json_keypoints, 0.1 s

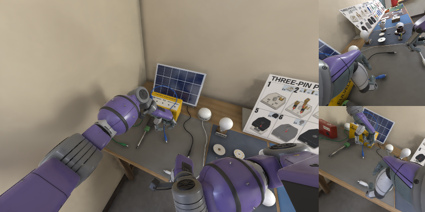R 271 -121 43, 13 16 -98, 78 -63 0, 15, tips 17 26 107, 17 69 108, 6 43 74, -10 41 66. L 455 -145 50, -22 2 -98, 9 100 0, 11, tips 17 -29 107, 17 -65 108, 6 -43 74, -10 -40 66. Base. Camera 135 -23 575, 66 -19 -72, -28 -96 0
{"right": {"points": [255.7, -140.0, 160.8, 257.5, -110.0, 43.3, 284.9, -132.2, 43.3], "thumb": [17.2, 25.7, 106.7], "index": [17.2, 68.6, 107.8], "middle": [6.3, 43.3, 74.0], "ring": [-10.4, 40.6, 66.1]}, "left": {"points": [480.8, -147.7, 166.9, 456.0, -130.1, 49.8, 453.3, -160.8, 49.8], "thumb": [17.1, -28.6, 106.6], "index": [17.4, -65.5, 107.7], "middle": [6.3, -43.3, 74.1], "ring": [-9.9, -40.4, 66.4]}, "base": [0.0, 0.0, 0.000]}

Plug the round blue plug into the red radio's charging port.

{"right": {"points": [255.6, -140.0, 160.8, 257.4, -109.9, 43.3, 285.0, -132.2, 43.3], "thumb": [17.2, 25.6, 106.7], "index": [17.1, 69.3, 107.8], "middle": [6.3, 43.7, 73.8], "ring": [-10.4, 40.6, 66.2]}, "left": {"points": [480.9, -147.7, 163.1, 457.1, -130.3, 45.7, 454.4, -161.1, 45.8], "thumb": [17.1, -27.8, 106.5], "index": [17.3, -64.9, 107.6], "middle": [6.2, -43.8, 74.6], "ring": [-9.9, -40.6, 66.2]}, "base": [0.0, 0.1, 0.000]}
